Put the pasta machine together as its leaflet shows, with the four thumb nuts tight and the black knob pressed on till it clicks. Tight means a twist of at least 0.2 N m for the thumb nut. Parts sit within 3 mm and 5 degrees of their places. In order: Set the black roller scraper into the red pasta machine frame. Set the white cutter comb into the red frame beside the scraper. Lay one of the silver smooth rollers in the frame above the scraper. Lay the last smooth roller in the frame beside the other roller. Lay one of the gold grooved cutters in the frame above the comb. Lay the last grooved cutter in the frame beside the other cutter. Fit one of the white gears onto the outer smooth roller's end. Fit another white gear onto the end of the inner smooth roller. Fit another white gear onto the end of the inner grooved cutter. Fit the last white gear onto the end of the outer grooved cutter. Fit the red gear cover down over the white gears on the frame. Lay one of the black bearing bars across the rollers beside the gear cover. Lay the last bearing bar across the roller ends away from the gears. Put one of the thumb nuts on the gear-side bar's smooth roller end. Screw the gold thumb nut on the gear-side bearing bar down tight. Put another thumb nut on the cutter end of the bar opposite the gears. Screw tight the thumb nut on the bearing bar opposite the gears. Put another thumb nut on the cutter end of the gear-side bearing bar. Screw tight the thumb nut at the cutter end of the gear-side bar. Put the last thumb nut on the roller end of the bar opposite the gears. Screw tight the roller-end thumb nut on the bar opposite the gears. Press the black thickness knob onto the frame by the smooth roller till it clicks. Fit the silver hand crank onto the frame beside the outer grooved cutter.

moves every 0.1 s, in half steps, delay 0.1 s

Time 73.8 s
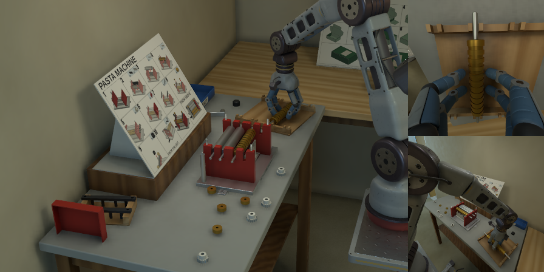C527 R555735742500600500416500554034t519475647i518525647m482525646r482475647e600624674

Rt500505500i500494500m500495500r500506500
Rt500505500i500499499m500495500r500506499
Rt500501500i500497499m500499500r500502499
Rt500508497i500484495m500487496r500513495
Rt500516493i500472488m500475489r500525489
Rt500522489i500465482m500467483r500533483
Rm500468484
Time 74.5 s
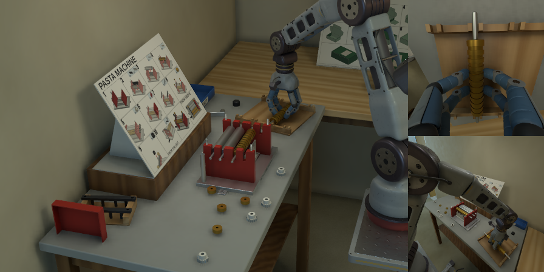C527 R555735742500600500416500554021t519482646i518520647m482520646r482482646e600624674

Rm500469485
Ri500466483
Rr500531484
hold
R500488500
R500468500
R496446489501500502500
R489430469503498505500
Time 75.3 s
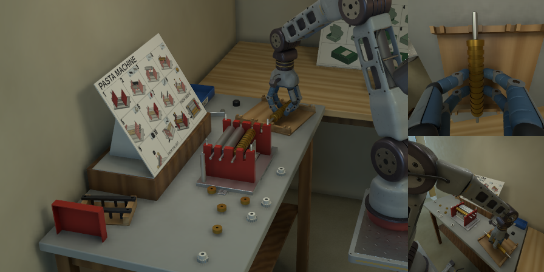C527 R555731742500600500416500554021t519482646i518519647m482519646r482482646e601623673

R482426445506496510500
R476438422509494516500
R469450407508492518500
R467454399508492518500
R467454399508492518500
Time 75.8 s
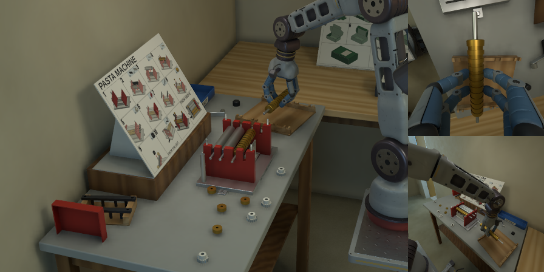C527 R549716724488599506414487550021t519482646i518519647m482519646r482482646e610616655

R468454401509492520500
R466454402509492520500
R466452402509494520500
R465454400509494520500
R467458399508492521500
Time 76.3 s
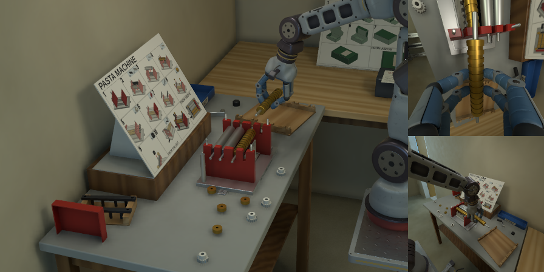C527 R540704698471595514415468542021t519482646i518519647m482519646r482482646e626613635

R466464397508492521500
R465472395508492521500
R464488394509490520500
R464508394509490520500
R469528407507492519500
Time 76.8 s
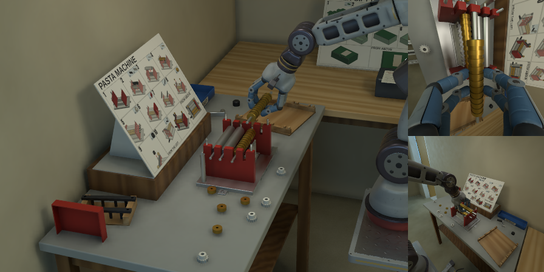C527 R531698672453586519420450533021t519482646i518519647m482519646r482482646e644615629

R475546429504494514500
R484550456502496508500
R491544477500498504500
R498528492
hold
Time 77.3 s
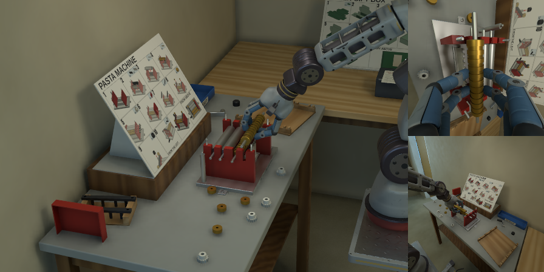C527 R526708658445581521424441528021t519482646i518519647m482519646r482482646e644615633

hold
hold
R501500502
R500504504502500499500
R502506508
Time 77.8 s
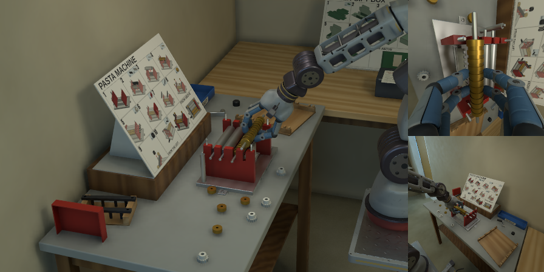C527 R526710659445581521424441528021t519482646i518519647m482519646r482482646e643615634

R503506510
R502506508
R499506503
R500508500
R500508500
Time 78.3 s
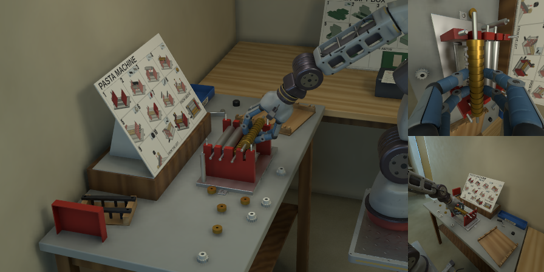C527 R526711660445581521424442528021t519482646i518519647m482519646r482482646e642615633

R500510500
R502510499
R502510499
R500510500
R500512500
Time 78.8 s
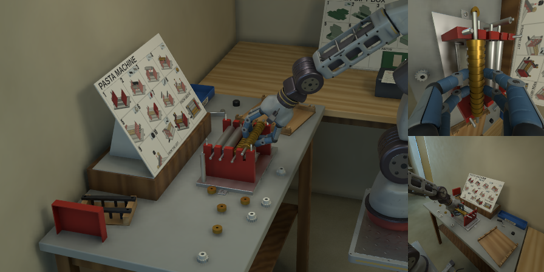C527 R526715660445581521424441528021t519482646i518519647m482519646r482482646e640614634

R502512499
R500510500
R499510498
R500510500
R502510499
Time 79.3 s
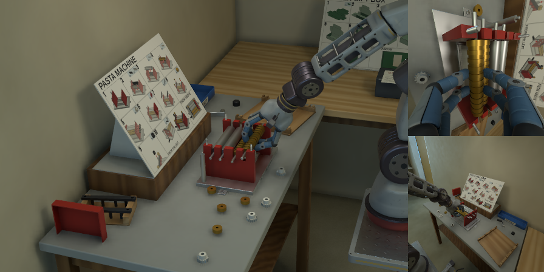C527 R526718660445581521424441528021t519482646i518519647m482519646r482482646e638614634

R502510499
R500510500i500467484m500469484r500531485
R500510500
R500514500
R500498500
